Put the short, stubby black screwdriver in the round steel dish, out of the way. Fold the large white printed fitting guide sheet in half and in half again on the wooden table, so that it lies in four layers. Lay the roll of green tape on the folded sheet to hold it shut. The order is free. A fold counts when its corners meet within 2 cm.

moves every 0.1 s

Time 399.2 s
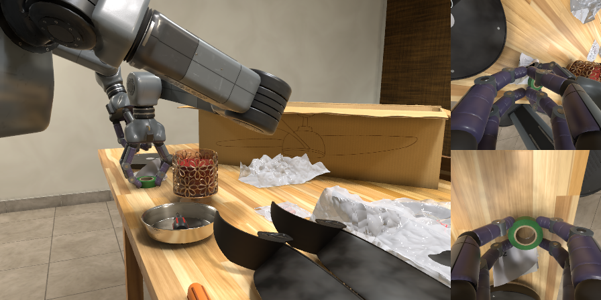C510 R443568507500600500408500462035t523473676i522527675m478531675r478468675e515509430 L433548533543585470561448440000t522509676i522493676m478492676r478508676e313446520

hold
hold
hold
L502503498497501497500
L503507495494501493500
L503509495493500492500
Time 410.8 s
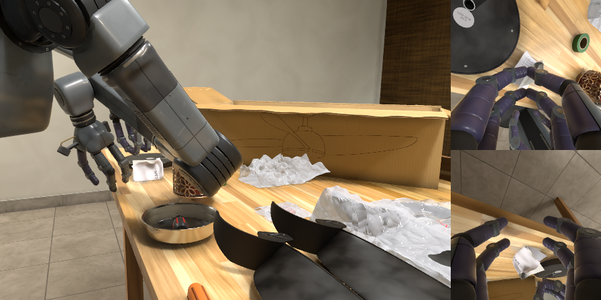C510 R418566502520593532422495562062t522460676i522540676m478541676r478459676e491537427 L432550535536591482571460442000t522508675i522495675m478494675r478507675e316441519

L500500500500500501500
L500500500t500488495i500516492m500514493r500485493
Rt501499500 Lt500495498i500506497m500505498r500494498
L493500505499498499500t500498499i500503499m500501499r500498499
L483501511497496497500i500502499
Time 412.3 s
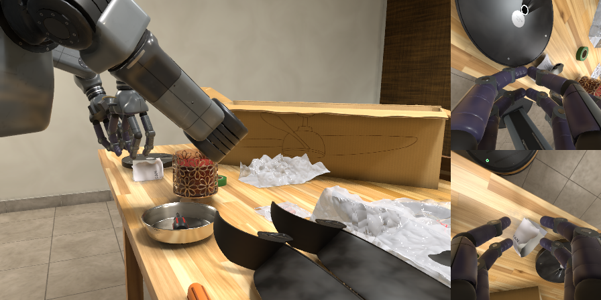C510 R431549518501600501423500564047t522466675i522533675m478534675r478467675e495524443 L415551547546586479575449458000t522510675i522494676m478492675r478508675e296452515

R507498511498502502500t500504500i500493499m500494499r500506499e500495506
Rt500499501i500503501m500502501r500498501 L500499500
R500500500500500500500
hold
Rt500501500i500499500m500499500r500501500
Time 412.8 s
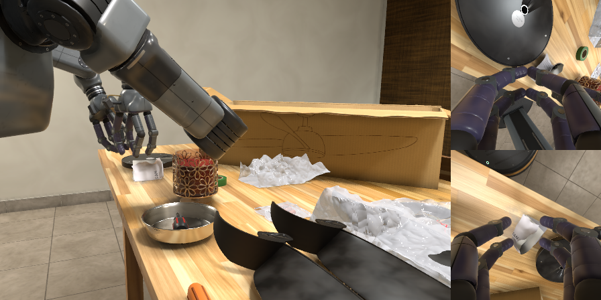C510 R432548520500600500424500565049t522466676i522534676m478534676r478466676e494523444 L415550547546586479575449458000t522510675i522494676m478492675r478508675e296452514

R502501500502500502500t500505500i500494500m500495500r500505500
R504502499504500504500
R507502498506500507500t500505500i500494500m500495500r500505500
R510503498508500510500t500504500i500496500m500495500r500505500
R511504498509500511500t500505498i500494498m500494498r500506498
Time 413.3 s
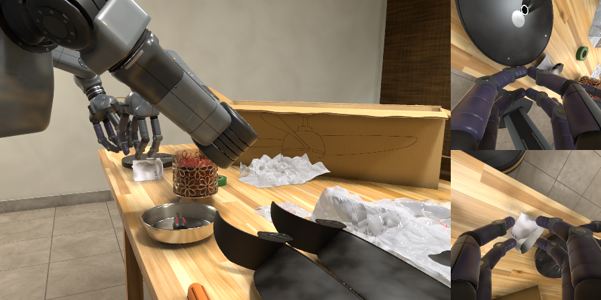C510 R435550520488599510425484564034t522473676i522527676m478528676r478473676e499526436 L415550547546586479575449458000t522510675i522494676m478492675r478508675e296452514

R511504497510500511500t500502500i500498500m500497500r500502500
R511503497510500511500 Lt500497499
R510503498509500510500 Lm500503499
R508503499507500508500i500501500
R506502499505500506500
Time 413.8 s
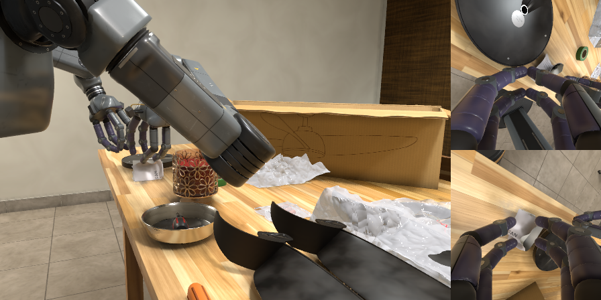C510 R440551520470592526430461560032t522474676i522525676m478526676r478474676e506530417 L415550546546586479575449458000t522510675i522494676m478492675r478508675e296452514

R503501499503500504500
R501501500
hold
hold
hold
Re506495500 Lr500496499
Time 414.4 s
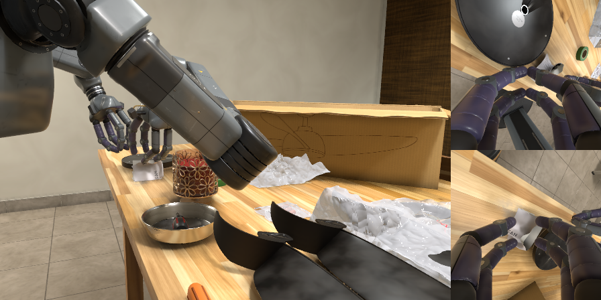C510 R440551520468591527431458559032t522474676i522526676m478526676r478474676e506530414 L415550547546586479575449458000t522510675i522494676m478492675r478508675e296452514

Re514485500
Re518479501
Re518477501 Lm500504499
Re517477501 Lt500498499
Re516477501
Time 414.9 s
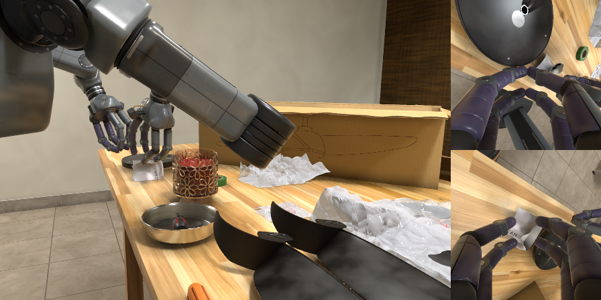C510 R440551520469591527431458559032t522474676i522526676m478526676r478474676e515519415 L415550547546586479575449458000t522510675i522494676m478492676r478508676e296452514

Re515477501
Re513478501
Re512478501 Lr500497498
Re511478502
Re510479502
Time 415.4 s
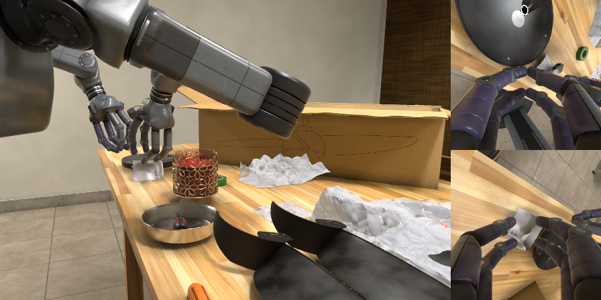C510 R440551520468591527431458559032t522474676i522526676m478526676r478474676e522507416 L415550547546586479575449458000t522510675i522494676m478492676r478508675e296452515

hold
hold
hold
R498507500t500498500i500501500m500502500r500499500
R497515501i500502500r500498500
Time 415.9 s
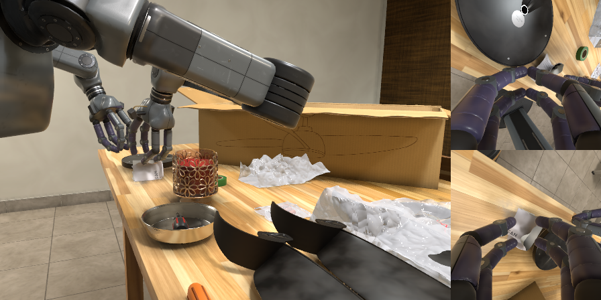C510 R440553520468591527431458559033t522474676i522526676m478526676r478474676e523504417 L415550546546586479575449458000t522510675i522494676m478492676r478508675e296452514

R496517501
R497514502r500499500
R498511501
R499510500 Lt500497499
R499509500
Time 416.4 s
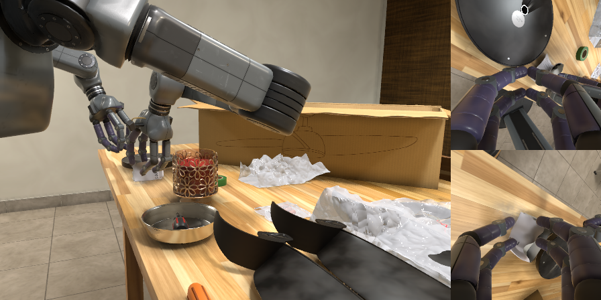C510 R439560520468591527431458559036t522473676i522528676m478527676r478472676e522507417 L415550547546586479575449458000t522510675i522494676m478492676r478508675e296452514

R500507500
R500504500
hold
hold
hold
R500500502
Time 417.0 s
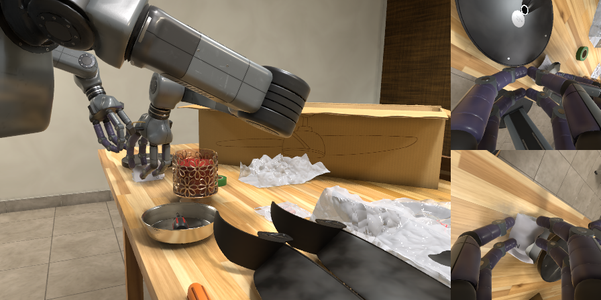C510 R438562520468591527431458559036t522473676i522528676m478527676r478472676e521508416 L415550547546586479575449458000t522510675i522494676m478492676r478508675e296452514

R500500504
R500499505 Lm500503499
R499499505 Lt500498499
hold
hold
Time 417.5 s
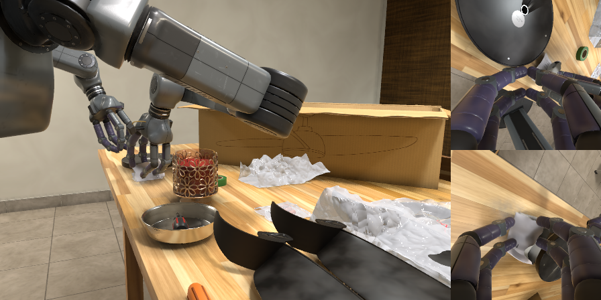C510 R438562523468591527431458559036t522473676i522528676m478527676r478472676e520508418 L415550547546586479575449458000t522510675i522494676m478492676r478508675e296452514

hold
Rt500502499i500497499m500497499r500503499
R499499501499500499500t500506498i500491497m500491497r500509497
R498499501t500501500i500499500m500498500r500501500
R498499502499500498500t500504499i500494499m500494499r500506499
R498499501499500498500t500500501i500501502m500500502r500500502
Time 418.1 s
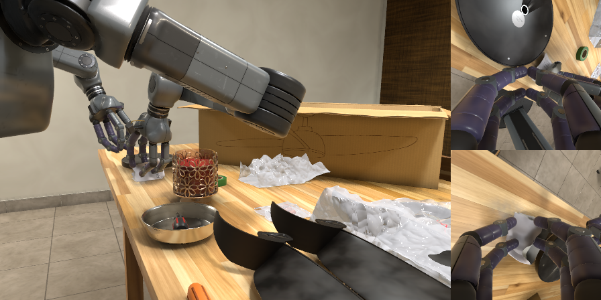C510 R438562523470592526430460560028t522476675i522523675m478523675r478477675e520508420 L415550547546586479575449458000t522510675i522494676m478492676r478508675e296452514

R498499501499500499500t500503501i500497501m500497501r500503501
R498499501499500499500t500502501i500498501m500497501r500503501
R498499502499500498500t500504500i500496500m500495500r500505500
R498499501498500498500t500505500i500495500m500495500r500505500
R499500501t500505500i500495500m500495500r500505500
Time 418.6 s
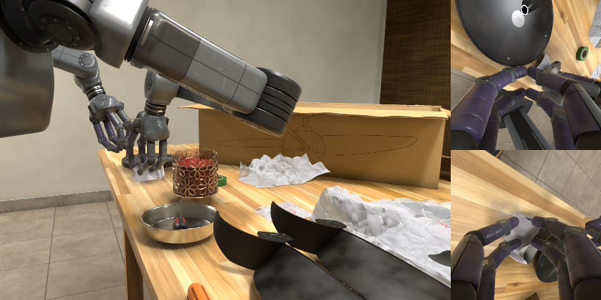C510 R437561524472593524429464561019t522481676i522519676m478517676r478482676e519508424 L415550547546586479575449458000t522510675i522494676m478492676r478508675e296452514

R498500501t500504500i500495500m500495500r500505500
R498499501t500505500i500495500m500495500r500505500
R498498501t500505500i500495500m500495500r500505500
R498499502t500505500i500495500m500495500r500505500
Rt500505500i500495500m500494500r500506500
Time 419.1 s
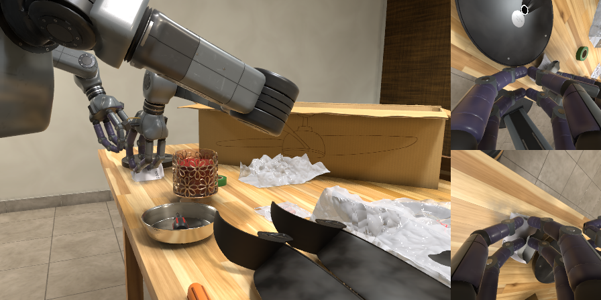C510 R436561525473593523429464561004t522488676i522512676m478511676r478489676e518508425 L415550547546586479575449458000t522510675i522494676m478492676r478508675e296452514

R499499501t500505500i500495500m500494500r500506500
Rt500505500i500495500m500494499r500506499
Rt500505500i500495500m500492499r500507499
Rt500506500i500494500m500495499r500505499
Rt500503498i500495498m500493497r500506497 Lr500497499
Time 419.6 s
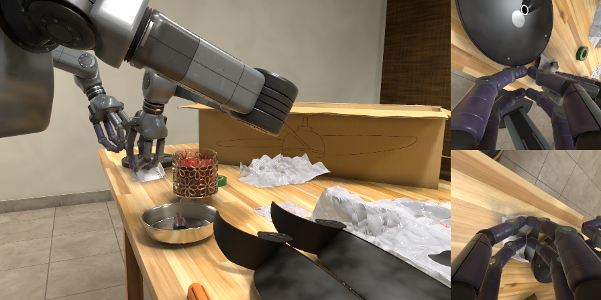C510 R435561525473593523429464561000t522493677i522509678m478509678r478491678e518508426 L415550547546586479575449458000t522510675i522494676m478492676r478508675e296452514

Rt500509496i500486494m500484493r500516493
Rt500516492i500477488m500475488r500524488
Rt500520490i500472485m500469484r500531484
Ri500472485 Lt500497499
hold
hold
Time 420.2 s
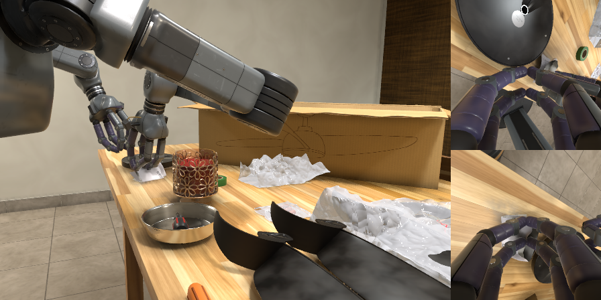C510 R435561525472593523429464561000t522494676i522507677m478509678r478492678e518508426 L415550547546586479575449458000t522510675i522494676m478492676r478509675e296452514

Rm500469483
R502500500
hold
hold
hold
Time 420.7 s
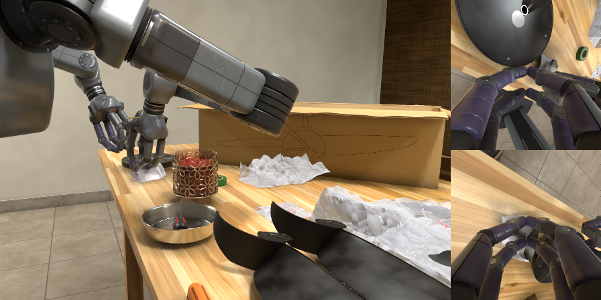C510 R436561525472593523429464561000t522494676i522507677m478509678r478493677e518508425 L415550547546586479575449458000t522510675i522494676m478492676r478509675e296452515

Lt500498499
hold
hold
hold
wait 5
R501500499501498502500 L500503492500498500500
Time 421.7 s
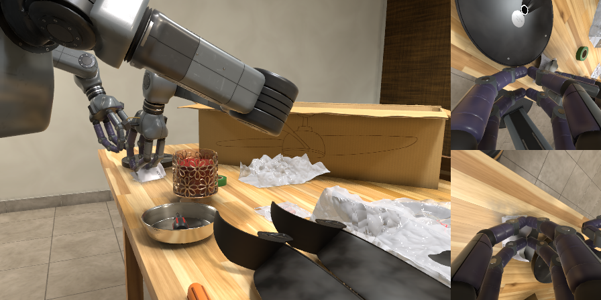C510 R435561525472593523429464560000t522494676i522507677m478509678r478493677e518508425 L415550546546586479575449458000t522510675i522494676m478492676r478509675e296452514

R503499498503496505500 L501506484500496500500e493504497
R504499497503495506500e507498486 L502507480500495499500e490509496
R503499497503495506500 L502507479500495499500e491507496
R503498498503495506500 L502508480500495500500e492507497
R503499498504494506500 L502508481500495500500e492510497
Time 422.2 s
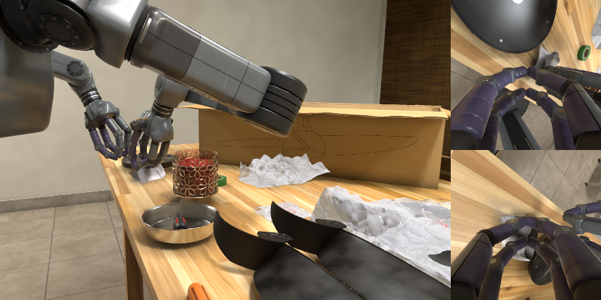C510 R437560524460588525428453551000t522494676i522507677m478509678r478493677e520508419 L417555536548586483579449465000t522510675i522494676m478492676r478509675e291455513

R504499498504495506500 L502507483500496500500r500496499e492509497
R504499498503495506500 L501505486500497500500e496503498
R504499498503495506500 L501502492
R503499498504495506500
R503499498504495507500 Lm500503498
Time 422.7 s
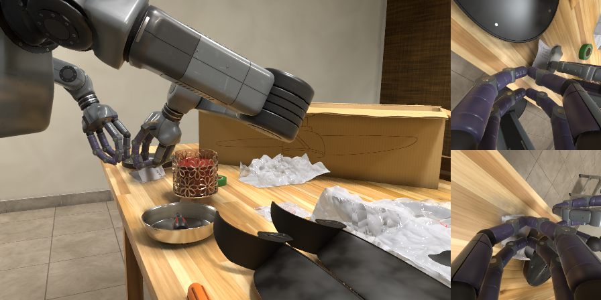C510 R438559523448581527430442540000t522494676i522507677m478509678r478493677e522509412 L417557531549586485580449468000t522510675i522494676m478492676r478508676e289457512

R504499498503495507500
R503499498503494506500
R503499498503494506500
R503500497503495506500
R504499498504495506500
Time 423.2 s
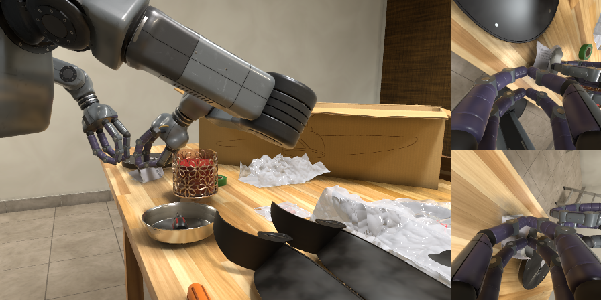C510 R440558521436573525433431529000t522494676i522507677m478509678r478493677e522511407 L417557531549586485580449468000t522510675i522494676m478492675r478508676e289457512

R504499498504495506500
R503499498503495506500
R502500498503496506500
R502499499503496505500
hold
